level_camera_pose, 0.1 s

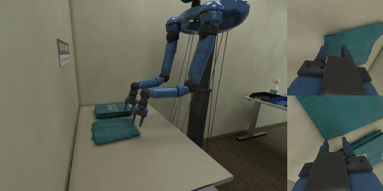R -121 476 1180, -26 96 -9, -96 -26 -9, 46. L -37 476 952, -26 96 -9, -96 -27 -9, 46. Base. Camera 571, 1 27 96, 100 -3 0
R470619545474596491404474491046 L491619488474596491404473491046 B500500500

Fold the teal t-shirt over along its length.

R466618545475596491403475504046 L488618486474596491403475505046
